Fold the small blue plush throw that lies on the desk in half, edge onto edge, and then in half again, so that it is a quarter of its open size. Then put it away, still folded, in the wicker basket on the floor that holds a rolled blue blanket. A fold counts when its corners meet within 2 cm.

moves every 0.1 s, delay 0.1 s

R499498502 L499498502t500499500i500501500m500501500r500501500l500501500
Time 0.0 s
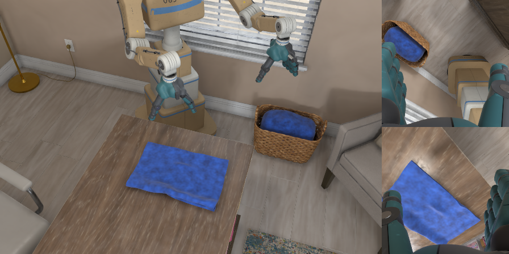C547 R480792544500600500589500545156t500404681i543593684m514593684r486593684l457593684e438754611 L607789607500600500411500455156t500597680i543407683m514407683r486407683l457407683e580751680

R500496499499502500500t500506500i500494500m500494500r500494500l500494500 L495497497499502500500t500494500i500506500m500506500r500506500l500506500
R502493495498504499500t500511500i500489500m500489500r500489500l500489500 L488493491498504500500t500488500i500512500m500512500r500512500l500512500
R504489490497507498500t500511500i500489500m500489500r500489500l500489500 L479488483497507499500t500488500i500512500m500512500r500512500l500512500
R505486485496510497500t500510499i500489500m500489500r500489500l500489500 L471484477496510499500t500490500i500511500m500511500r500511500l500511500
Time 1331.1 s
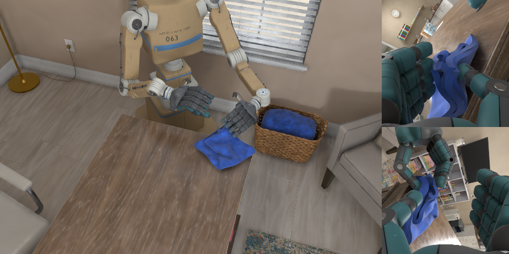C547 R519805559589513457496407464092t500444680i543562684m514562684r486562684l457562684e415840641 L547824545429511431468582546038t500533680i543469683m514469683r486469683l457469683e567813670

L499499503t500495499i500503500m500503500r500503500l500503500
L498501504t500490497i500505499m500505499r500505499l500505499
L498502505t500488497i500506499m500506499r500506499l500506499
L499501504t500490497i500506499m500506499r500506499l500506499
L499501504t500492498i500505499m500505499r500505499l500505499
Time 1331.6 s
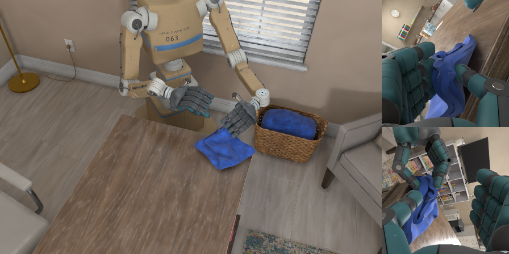C547 R519805559589513457496407464092t500444680i543562684m514562684r486562684l457562684e415840641 L546825546429511431468582546023t500524677i543475682m514475682r486475682l457475682e566814671

L499500504t500494499i500504500m500504500r500504500l500504500
L499500504t500495499i500504500m500504500r500504500l500504500
L498500504t500495499
L498500503t500495499i500504499m500504499r500504499l500504499
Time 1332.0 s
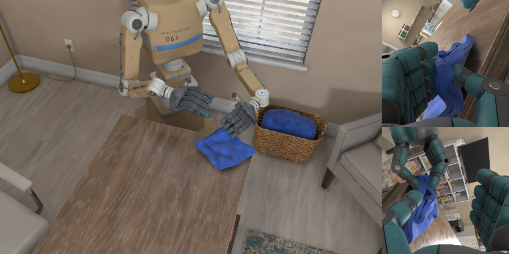C547 R519805559589513457496407464092t500444680i543562684m514562684r486562684l457562684e415840640 L546826547429511431468582546015t500519677i543479682m514479682r486479682l457479682e566815672

L499500503t500495499
hold
Lt500496500i500502500m500502500r500502500l500502500
Lt500497500
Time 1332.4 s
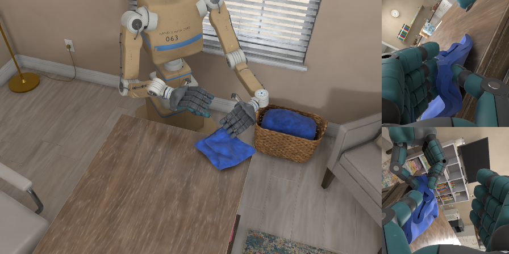C547 R519805559589513457496407464092t500444680i543562684m514562684r486562684l457562684e415840640 L545827547429511431468582546013t500519678i543480682m514480682r486480682l457480682e566815672

Lt500498500
Lt500497499i500503500m500503500r500503500l500503500
L499499503t500494498i500504499m500504499r500504499l500504499
hold
L499500503t500493498i500504499m500504499r500504499l500504499
L499500503
hold
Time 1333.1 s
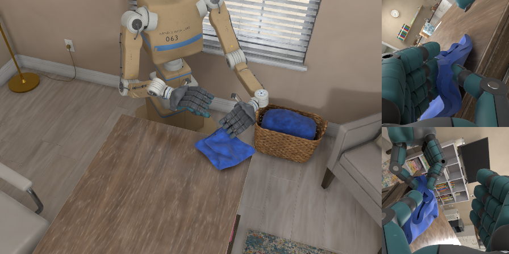C547 R519805559589513457496407464092t500444680i543562684m514562684r486562684l457562684e415840640 L545827547429511431468582546011t500518678i543481682m514481682r486481682l457481682e565816672

hold
Lt500493498
hold
Li500504499m500504499r500504499l500504499
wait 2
R507498501501500501500
R514499500502500501500 Lt500492497
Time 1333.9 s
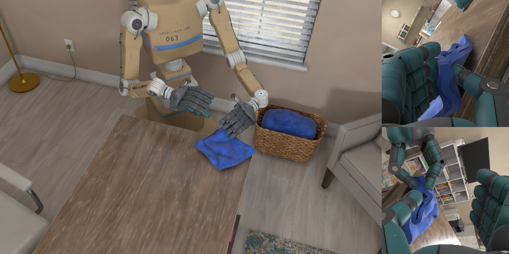C547 R520805558589514457497407464092t500444680i543562684m514562684r486562684l457562684e416840640 L545828548429511431468582546010t500518678i543482683m514482683r486482683l457482683e565816673

R518499499502501501500
R517499499502501502500
R517499500503500502500
R516498500
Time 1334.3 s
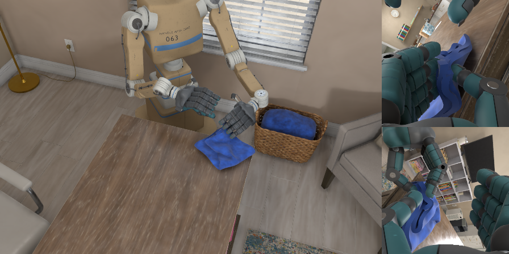C547 R528806557589517457498408460092t500444680i543562684m514562684r486562684l457562684e426840639 L545828548429511431468582546010t500518678i543482683m514482683r486482683l457482683e565816673

R512499498502500501500
R508500497502500502500
R506500497502501502500
R506500497
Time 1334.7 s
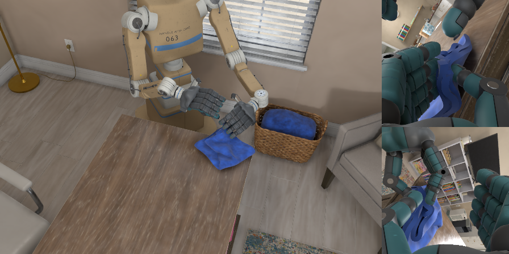C547 R532807556588521457500410457092t500444680i543562684m514562684r486562684l457562684e431839638 L545828548429511431468582546010t500518678i543482683m514482683r486482683l457482683e565816673

R506500497501500501500
R506500496502500501500
R506500496502500501500
R506500497501500501500
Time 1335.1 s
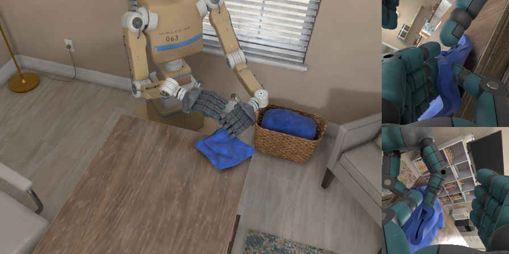C547 R535807554588523458501411455092t500444680i543562684m514562684r486562684l457562684e434837635 L545828548429511431468582546010t500518678i543482683m514482683r486482683l457482683e565816673

R504500499
hold
R499498502500501500500
hold
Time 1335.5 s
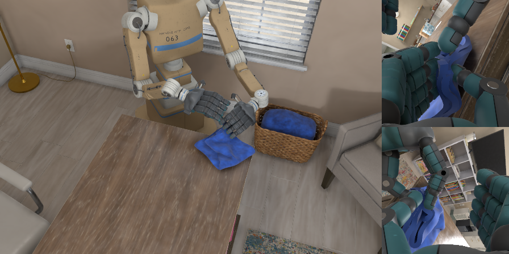C547 R536808553587524457502411454092t500444680i543562684m514562684r486562684l457562684e435837635 L545828548429511431468582546010t500518678i543482683m514482683r486482683l457482683e565816673

R500498501
hold
R501498500 Lt500496499i500502500m500502500r500502500l500502500
R501498499 Lt500503501i500498500m500498500r500498500l500498500
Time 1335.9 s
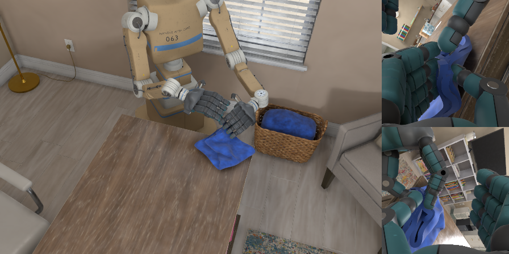C547 R536808553587524457502411454092t500444680i543562684m514562684r486562684l457562684e436837635 L545828548429511431468582546011t500518678i543482683m514482683r486482683l457482683e565816673

R501498499 Lt500507502i500496501m500496501r500496501l500496501
R501498499 Lt500507502
R501498499 Lt500507502m500497500r500497500
R501498499 Lt500506502r500498500
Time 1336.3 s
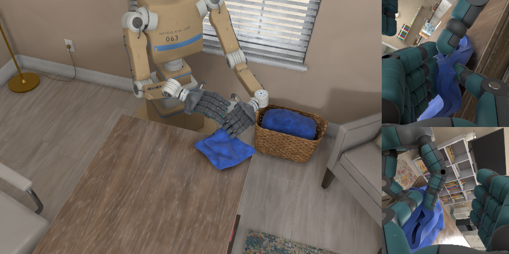C547 R537808552587524457502411454092t500444680i543562684m514562684r486562684l457562684e436836634 L545828548429511431468582546020t500524680i543478684m514478684r486478684l457478684e565816673

R502498499 Lm500499500r500499500
Lt500501500
Lt500499500
R500498501
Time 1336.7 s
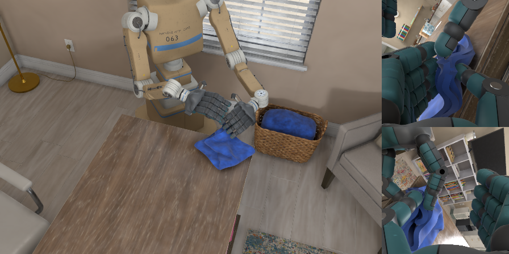C547 R537808551587524457502411454092t500444680i543562684m514562684r486562684l457562684e436836634 L545828548429511431468582546023t500526681i543477684m514477684r486477684l457477684e565816673

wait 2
R500499501
R501500500
R501501499
R501500500
R501500500
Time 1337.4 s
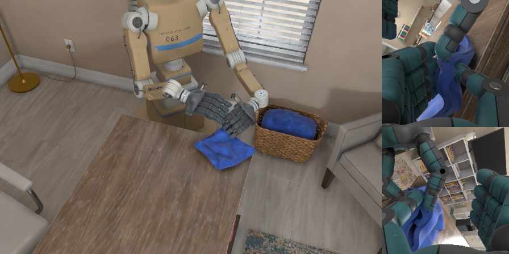C547 R538809550587524457502411454092t500444680i543562684m514562684r486562684l457562684e437836634 L545828548429511431467582546023t500526681i543477684m514477684r486477684l457477684e565816673

R501500500
R501500499
R501500499
R501500500
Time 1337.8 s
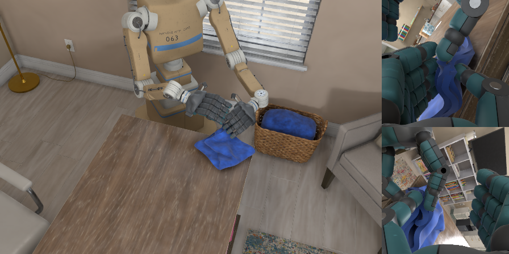C547 R538809550587524457502411454092t500444680i543562684m514562684r486562684l457562684e437836634 L545828548429511431468582546023t500526681i543477684m514477684r486477684l457477684e565816673

R501500500
hold
hold
hold
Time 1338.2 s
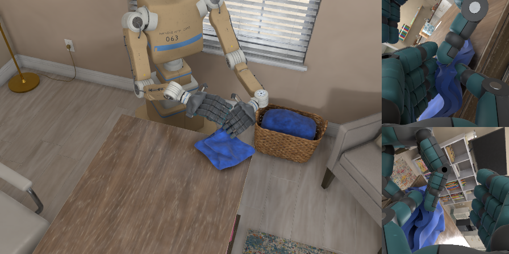C547 R539810549587524457502411454092t500444680i543562684m514562684r486562684l457562684e437836634 L545828548429511431468582546023t500526681i543477684m514477684r486477684l457477684e565816673

R498497503
R496495505
R495495506
R495495506
R496495505
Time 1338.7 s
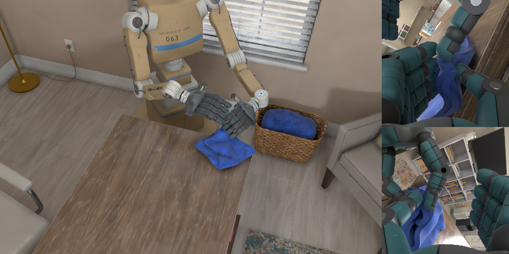C547 R537809551587524457502411454092t500444680i543562684m514562684r486562684l457562684e436837635 L545828548429511431468582546023t500526681i543477684m514477684r486477684l457477684e565816673

R496494505
R495494506
R495494506
R492494508
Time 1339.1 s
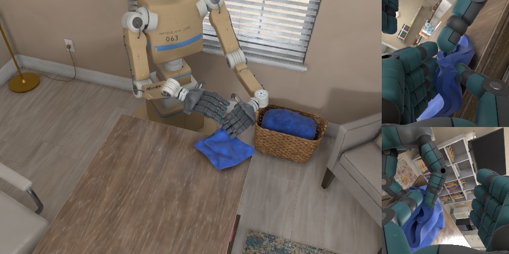C547 R535807553587524457502411454092t500444680i543562684m514562684r486562684l457562684e434837635 L545828548429511431468582546023t500526681i543477684m514477684r486477684l457477684e565816673

R488495510
R485495511
R484495509
R485496506
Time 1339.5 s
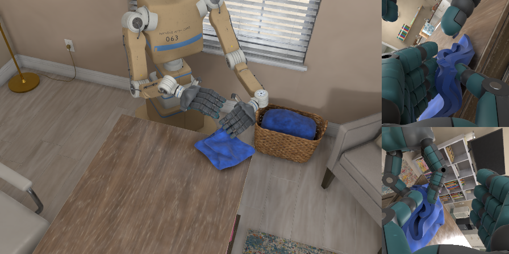C547 R530806557587524457502411454092t500444680i543562684m514562684r486562684l457562684e428838636 L545828548429511431468582546023t500526681i543477684m514477684r486477684l457477684e565816673

R487496504
R488495503
R488496503
R488496503
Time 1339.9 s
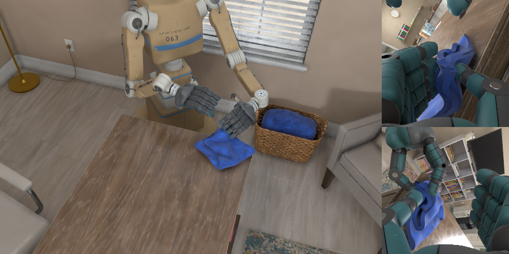C547 R524804558587524457502411454092t500444680i543562684m514562684r486562684l457562684e421838635 L545828548429511431468582546023t500526681i543477684m514477684r486477684l457477684e565816673

R488496503
R493497503
R498498502
hold
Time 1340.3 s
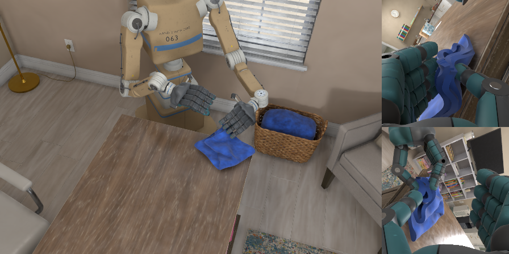C547 R520804559587524457502411454092t500444680i543562684m514562684r486562684l457562684e417837635 L545828548429511431468582546023t500526681i543477684m514477684r486477684l457477684e565816673

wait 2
Lt500496500i500503500m500503500r500503500l500503500
Lt500494500i500505500m500505500r500505500l500505500
Li500505500m500505500r500505500l500505500
Lt500494500i500505500m500505500r500505500l500505500
Lt500493500i500505500m500505500r500505500l500505500
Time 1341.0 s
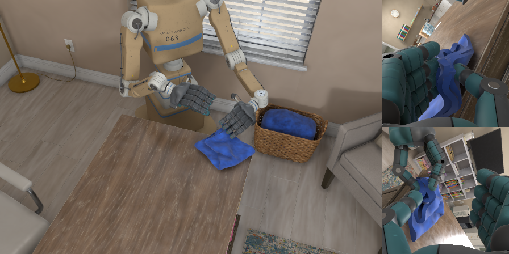C547 R520804559587524457502411454092t500444680i543562684m514562684r486562684l457562684e417837635 L545828548429511431468582546015t500523681i543481684m514481684r486481684l457481684e565816673

Lt500493499i500506500m500506500r500506500l500506500
Lt500498499i500506500m500506500r500506500l500506500
Li500507499m500507499r500503499l500507499
Li500507499m500501499r500501499l500507499
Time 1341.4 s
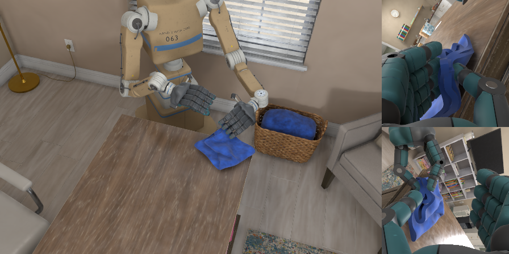C547 R520804559587524457502411454092t500444680i543562684m514562684r486562684l457562684e417837635 L545828548429511431468582546011t500522682i543485685m514485685r486485685l457485685e565816673

Li500507499l500507499
Li500507499l500507499
hold
hold
Li500507499l500507499
hold
Lt500494498i500503499m500503499r500503499l500503499
Lt500489496i500505498m500505498r500505498l500505498
Lt500484494i500507497m500507497r500507497l500507497
Lt500483493
Li500507497m500507497r500507497l500507497
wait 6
R492496505500500499500 L499492500502499500500
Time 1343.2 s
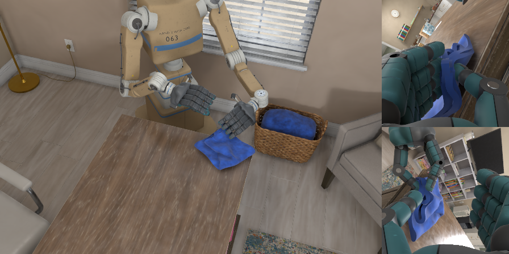C547 R520804559587524457502411454092t500444680i543562684m514562684r486562684l457562684e417837635 L545828548429511431467582546008t500522681i543488684m514488684r486488684l457488683e565816673

R483494507499500498500 L499486498504498499500
R478493508499500498500 L498483497505498499500
R479493508499500498500 L499483496505498499500
R480493507499500498500 L500484496505498499500
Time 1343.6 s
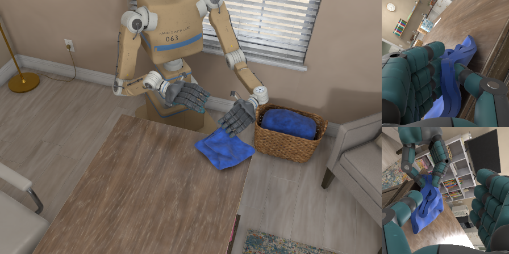C547 R512801562588521457499411455092t500444680i543562684m514562684r486562684l457562684e404835636 L545822545431516430467580551008t500523681i543488683m514488684r486488684l457488683e565815672

R480493507499500498500 L500484496505497499500
R480493508498500498500 L500484497505497499500
R480492508498500498500 L499483497504498499500
R481491507499499497500 L500484496504498500500
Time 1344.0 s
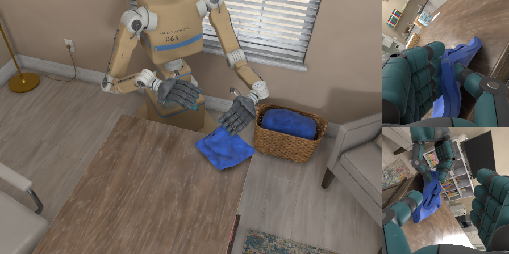C547 R503799565588517456496410457092t500444680i543562684m514562684r486562684l457562684e389830637 L545816543434523429466576555008t500523681i543488683m514488683r486488683l457488683e565813670

R482491506499499497500 L500484496505497500500
R482491506498500497500 L499481495506496499500
R481490506498500497500 L499478494507495499500
R481490506498500497500 L499477493507495499500
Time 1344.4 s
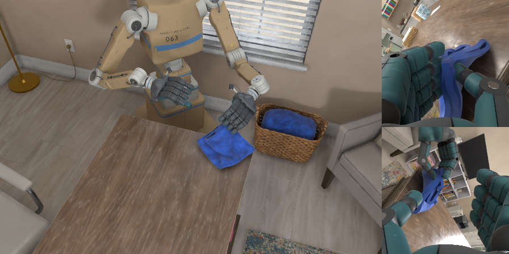C547 R494796567589513457493409458092t500444680i543562684m514562684r486562684l457562684e373821639 L544809540438530427464571560008t500522681i543488683m514488683r486488683l457489683e565809667

R481490506498500496500 L499478493508495500500
R481490506498500496500 L499478493508495500500
R483490506498500497500 L500478493507495499500
R490493504 L500477493507495499500
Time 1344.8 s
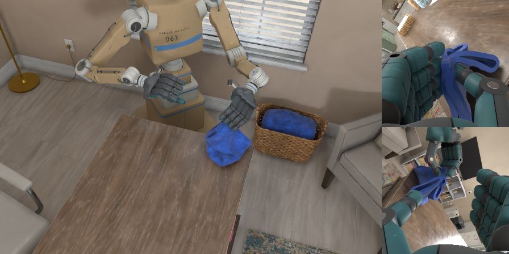C547 R486792569590507457488409461092t500444680i543562684m514562684r486562684l457562684e359807641 L544801536444539427460564565008t500522681i543488683m514488683r486488683l457489683e565802661

L500478494508494500500
L500478493507494501500
L500478494507494502500
L500477494507493502500
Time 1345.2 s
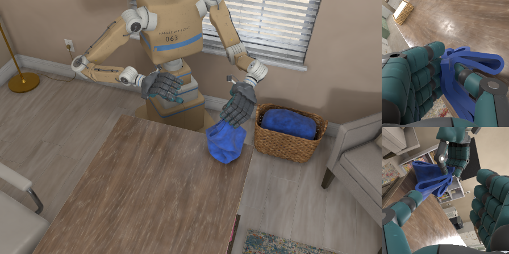C547 R485792569590506457488409461092t500444680i543562684m514562684r486562684l457562684e358805641 L544792532450547427453556569008t500522681i543488683m514488683r486488683l457489683e564793656

R500497503 L501477494507493502500
L500478494508493502500
L501478495508493502500
L500478495507493502500
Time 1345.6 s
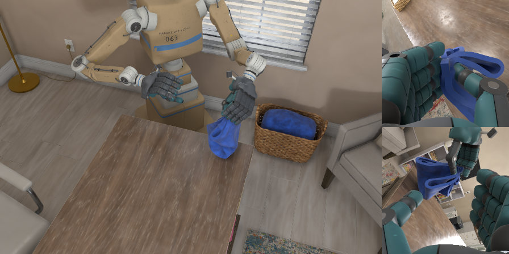C547 R485792569590506457488409461092t500444680i543562684m514562684r486562684l457562684e358805641 L544783529456554429445546569008t500522681i543488683m514488683r486488683l457489683e562781651

L501478495507492503500
L501479497507492503500
L501480499506491504500
L501482500506491504500
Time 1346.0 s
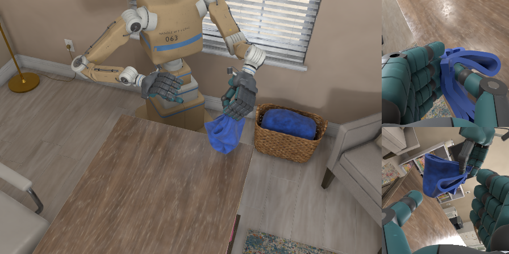C547 R485792569590506457488409461092t500444680i543562684m514562684r486562684l457562684e358805641 L545775526462560430434536566008t500522681i543488683m514488683r486488683l457489683e560770648

L501482500506491504500
L501481501506491504500
L501481501506491504500
L501481501506491504500
